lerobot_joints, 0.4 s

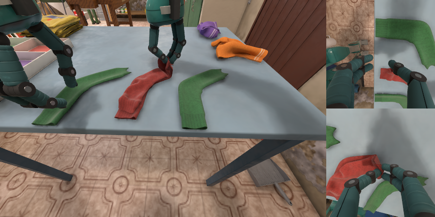R joints 97 24 -92 68 -85 75 -57, 523 -13 55, 4 -6 -100, 50 -86 7, 0, tips 0 -7 143, 12 10 146, -12 9 145. L joints 119 60 -123 128 -85 50 79, 342 174 87, 0 1 -100, 100 -4 0, 34, tips 0 26 146, 12 -25 147, -12 -25 147. Torso joints 483. Base. Head 0 49. Camera 186 0 215, 66 0 -75, 0 -100 0
{"right_j1.pos": 97.4, "right_j2.pos": 24.4, "right_j3.pos": -92.3, "right_j4.pos": 67.7, "right_j5.pos": -85.0, "right_j6.pos": 74.9, "right_j7.pos": -57.4, "right_grip.pos": 0, "right_thumb_x.pos": 0.0, "right_thumb_y.pos": -6.8, "right_thumb_z.pos": 143.3, "right_index_x.pos": 11.5, "right_index_y.pos": 9.9, "right_index_z.pos": 145.6, "right_middle_x.pos": -11.5, "right_middle_y.pos": 8.6, "right_middle_z.pos": 144.8, "left_j1.pos": 119.2, "left_j2.pos": 59.8, "left_j3.pos": -123.3, "left_j4.pos": 127.7, "left_j5.pos": -85.3, "left_j6.pos": 49.6, "left_j7.pos": 78.7, "left_grip.pos": 27, "left_thumb_x.pos": 0.0, "left_thumb_y.pos": 26.2, "left_thumb_z.pos": 145.6, "left_index_x.pos": 11.5, "left_index_y.pos": -24.8, "left_index_z.pos": 146.9, "left_middle_x.pos": -11.5, "left_middle_y.pos": -25.0, "left_middle_z.pos": 146.7, "t1.pos": 482.6, "forward.pos": 0.0, "left.pos": 0.0, "turn_left.pos": 0.0, "pan.pos": -0.1, "tilt.pos": 48.8}

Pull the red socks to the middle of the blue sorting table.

{"right_j1.pos": 99.1, "right_j2.pos": 20.8, "right_j3.pos": -93.4, "right_j4.pos": 67.8, "right_j5.pos": -86.3, "right_j6.pos": 76.2, "right_j7.pos": -53.1, "right_grip.pos": 0, "right_thumb_x.pos": 0.0, "right_thumb_y.pos": -4.5, "right_thumb_z.pos": 142.2, "right_index_x.pos": 11.5, "right_index_y.pos": 5.9, "right_index_z.pos": 144.6, "right_middle_x.pos": -11.5, "right_middle_y.pos": 6.1, "right_middle_z.pos": 144.6, "left_j1.pos": 119.2, "left_j2.pos": 59.8, "left_j3.pos": -123.3, "left_j4.pos": 127.7, "left_j5.pos": -85.3, "left_j6.pos": 49.6, "left_j7.pos": 78.7, "left_grip.pos": 27, "left_thumb_x.pos": 0.0, "left_thumb_y.pos": 25.8, "left_thumb_z.pos": 145.7, "left_index_x.pos": 11.5, "left_index_y.pos": -24.7, "left_index_z.pos": 147.0, "left_middle_x.pos": -11.5, "left_middle_y.pos": -24.9, "left_middle_z.pos": 147.0, "t1.pos": 482.6, "forward.pos": 0.0, "left.pos": 0.1, "turn_left.pos": 0.0, "pan.pos": -0.1, "tilt.pos": 48.8}
